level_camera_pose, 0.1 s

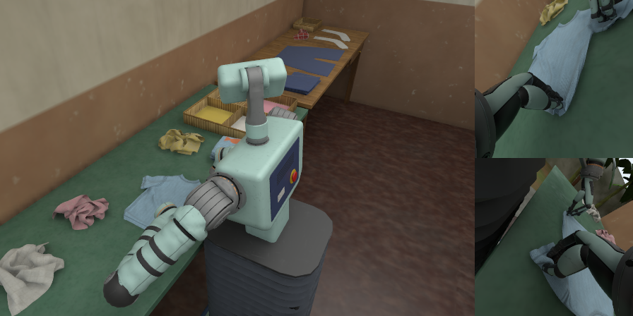R -96 1003 1034, 0 100 0, -73 0 -68, 12, tips 13 26 104, 18 51 106, 4 50 105. L -243 998 869, 0 100 0, 48 0 -88, 0, tips 12 -36 105, 19 -43 106, 3 -41 106. Base. Camera 1016, 1 60 80, 100 -2 0
R476751509500600500427500432012t500500500i500500500m500500500 L439749467500600500548500412000t500500500i500500500m500500500 B500500500

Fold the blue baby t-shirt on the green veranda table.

R476751509500600500427500432004t500504500i500494500m500495500 Lt504466483i497522489m502512493
